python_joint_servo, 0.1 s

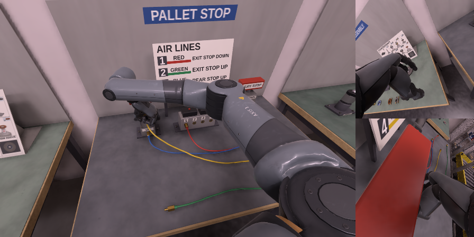R joints 76 37 -72 72 83 -106 168, 641 -150 136, 11 26 -96, -48 -83 -28, 16, tips 17 24 108, 26 69 109, 6 44 75, -13 40 67. L joints 44 141 -48 144 98 -32 38, 439 373 288, 0 0 -100, -100 -1 0, 38, tips 17 -9 123, 27 -84 125, 6 -44 75, -13 -40 67. Torso joints 706. Base. Head -28 42. Camera 124 -39 618, 66 -35 -67, -47 -88 0
right.servo_j([1.333, 0.651, -1.257, 1.264, 1.447, -1.851, 2.938])
right.gripper.move(0.016)
right.move_thumb(0.017, 0.024, 0.108)
right.move_index(0.026, 0.069, 0.109)
right.move_middle(0.006, 0.044, 0.075)
right.move_ring(-0.013, 0.040, 0.067)
left.servo_j([0.765, 2.456, -0.835, 2.513, 1.708, -0.560, 0.664])
left.gripper.move(0.038)
left.move_thumb(0.017, -0.009, 0.123)
left.move_index(0.027, -0.084, 0.125)
left.move_middle(0.006, -0.044, 0.075)
left.move_ring(-0.013, -0.040, 0.067)
torso.move(0.706)
base.move(0.000, 0.000, 0.000)
head.move(-0.489, 0.732)

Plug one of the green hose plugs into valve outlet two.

right.servo_j([1.333, 0.660, -1.256, 1.280, 1.445, -1.853, 2.928])
right.move_middle(0.006, 0.043, 0.075)
left.move_ring(-0.013, -0.040, 0.066)
head.move(-0.487, 0.733)
